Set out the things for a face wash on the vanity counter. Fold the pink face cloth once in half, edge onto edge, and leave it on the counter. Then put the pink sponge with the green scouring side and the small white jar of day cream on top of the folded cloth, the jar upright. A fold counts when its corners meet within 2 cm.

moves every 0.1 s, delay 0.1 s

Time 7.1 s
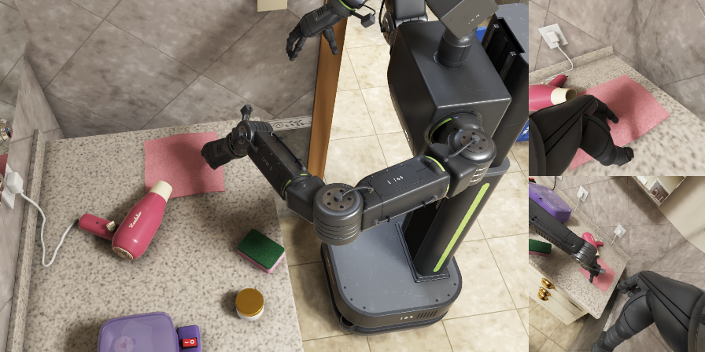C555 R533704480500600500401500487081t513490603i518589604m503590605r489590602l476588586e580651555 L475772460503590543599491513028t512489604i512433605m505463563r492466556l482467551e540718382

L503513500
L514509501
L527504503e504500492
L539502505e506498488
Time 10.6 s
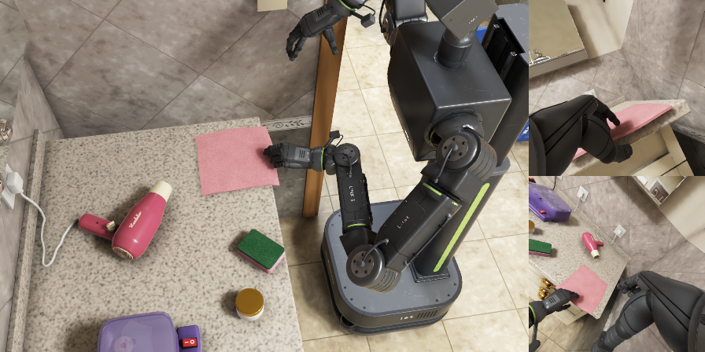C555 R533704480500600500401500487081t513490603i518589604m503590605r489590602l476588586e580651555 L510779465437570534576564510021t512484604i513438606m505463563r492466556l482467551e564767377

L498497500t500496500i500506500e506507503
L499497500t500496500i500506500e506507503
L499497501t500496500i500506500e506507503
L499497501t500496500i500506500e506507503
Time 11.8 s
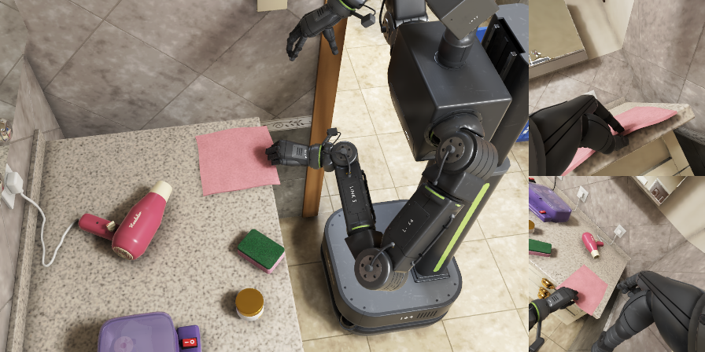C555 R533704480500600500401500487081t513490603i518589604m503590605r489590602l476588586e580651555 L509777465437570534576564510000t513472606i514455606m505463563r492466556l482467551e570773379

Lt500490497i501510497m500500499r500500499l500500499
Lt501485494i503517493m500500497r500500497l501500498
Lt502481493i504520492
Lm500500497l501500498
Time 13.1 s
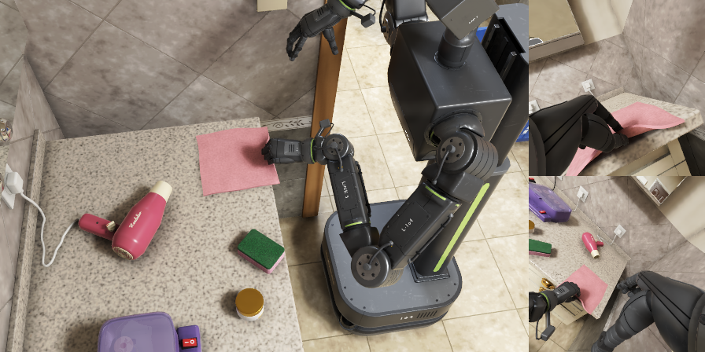C555 R533704480500600500401500487081t513490603i518589604m503590605r489590602l476588586e580651555 L505773464450579535587548514000t512470605i514456606m505463554r492466549l482467544e566772381

L474483493503499481500r500499499e461443488
L469485491l500499499e477463494
L465487492500500498500e488481499
L462490492499500507500r499499499e494490500
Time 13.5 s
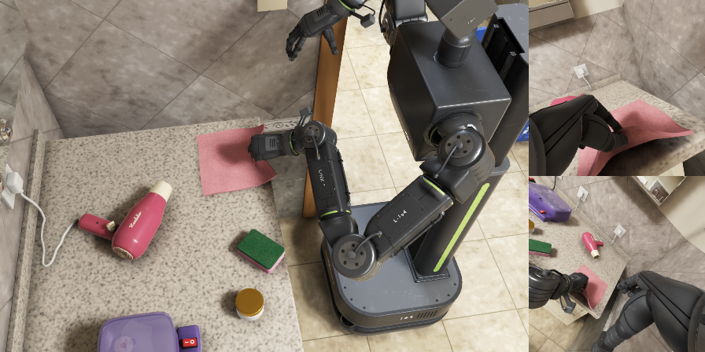C555 R533704480500600500401500487081t513490603i518589604m503590605r489590602l476588586e580651555 L496767462468587538595527516000t512470605i514457606m505462553r492465548l482466543e552753378

L460494492498500510500
L459498492498500509500
L460501493
L462503493
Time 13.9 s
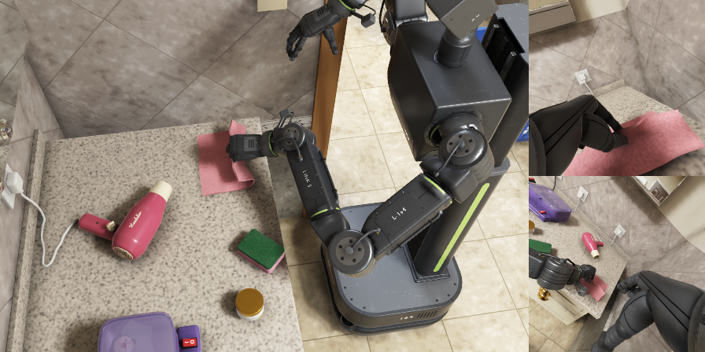C555 R533704480500600500401500487081t513490603i518589604m503590605r489590602l476588586e580651555 L481766459461585536592536515000t512470605i514457606m505462553r491464547l482465543e550751379

L464504494500500501500
L470506494501500497500e491492507
L479506496502500491500
L487507497503500485500
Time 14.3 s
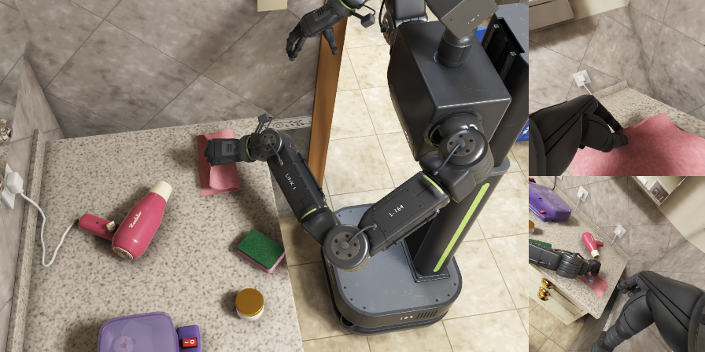C555 R533704480500600500401500487081t513490603i518589604m503590605r489590602l476588586e580651555 L469767457462585537593534515000t512470605i514457606m505462553r491464547l482465543e547749381

L492508498503500481500
L494508498503500480500
L496508499503500480500
L497506499503500483500
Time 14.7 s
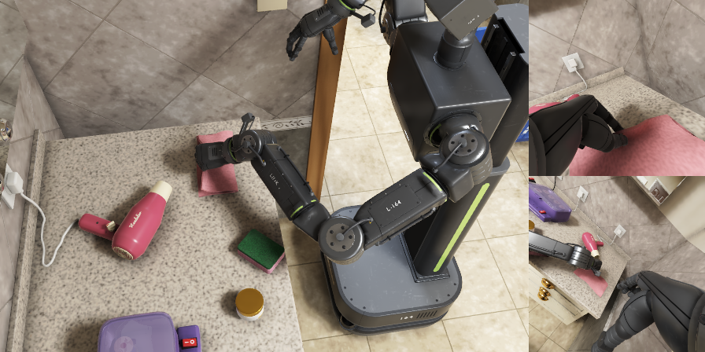C555 R533704480500600500401500487081t513490603i518589604m503590605r489590602l476588586e581651555 L466771457482590540598513516000t512470605i514457606m505462553r491464547l482465543e544745384

L499505499502500487500
L500503500501500492500
hold
hold
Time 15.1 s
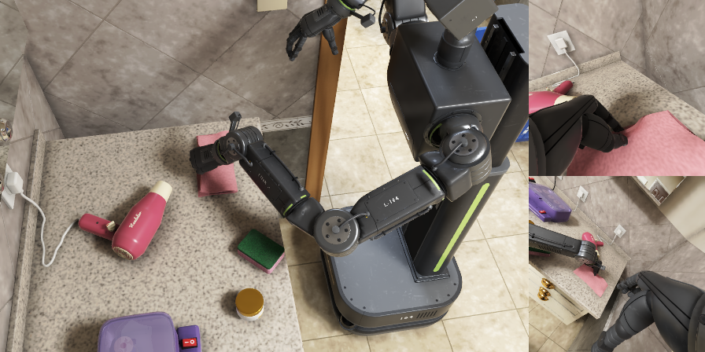C555 R533704480500600500401500487081t513490603i518589604m503590605r489590602l476588586e581651555 L466773457496591542599497516000t511470605i514457605m505462553r491464547l482465543e542743387

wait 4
Lt502489497i502510497m500500501r500500501l500500501
Lt501513502i499484503m500501504r501502503l500500502
Lt501535499i499463501m500501507r501503505l501502506
Lt501540497i499459499m500500505r500501504l500501504
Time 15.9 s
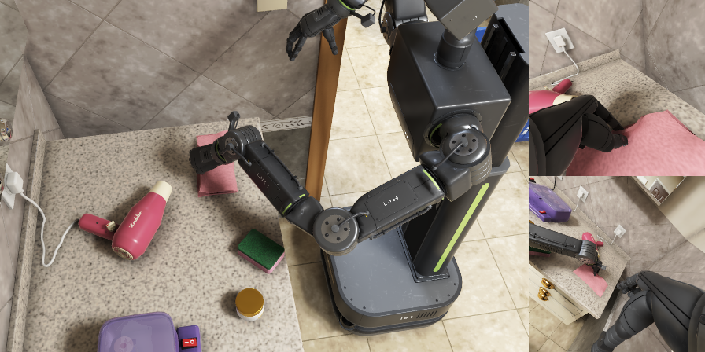C555 R533704480500600500401500487081t513490603i518589604m503590605r489590602l476588586e581651555 L466773457496591542599497516007t512475606i514450607m505463556r492465549l481465544e542743387

Li500469495m500500502r500500503
Lt500512497m500500503r500500502l500500501
Lt500504499l500500501
Lr500500502
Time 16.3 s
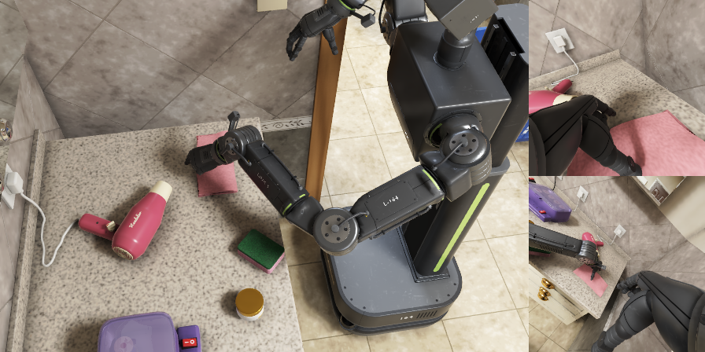C555 R533704480500600500401500487081t513490603i518589604m503590605r489590602l476588586e581651555 L466773457496591542599497516059t513510603i513414605m505463561r492466553l482467548e542743387

Lm500500501r500500502l501501502
hold
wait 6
L500491499
L499479499
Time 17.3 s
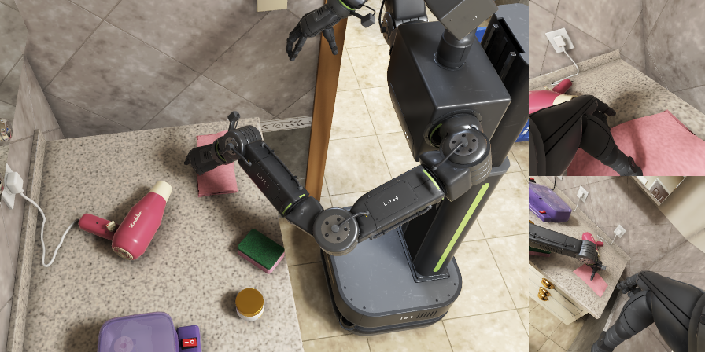C555 R533704480500600500401500487081t513490603i518589604m503590605r489590602l476588586e581651555 L466772457496591542599497516060t513511603i513414605m505463562r492467555l482468550e542743387

L499468496
L501463492e496479494
L506469485498495498500e498477490
L512479479495489497500e500474486
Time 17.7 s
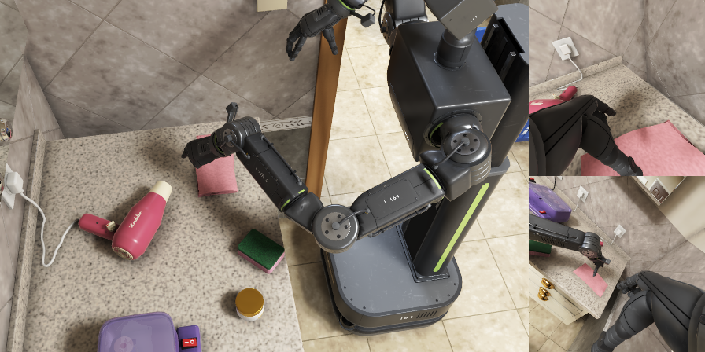C555 R533704480500600500401500487081t513490603i518589604m503590605r489590602l476588586e581651555 L466761454496591541598497517060t513511603i513414605m505463562r492467555l482468550e541737385

L518489471492484495500e503472482
L523495465490482495500e506470478
L526498460489481494500e507465478
L527499458489481494500e509454477
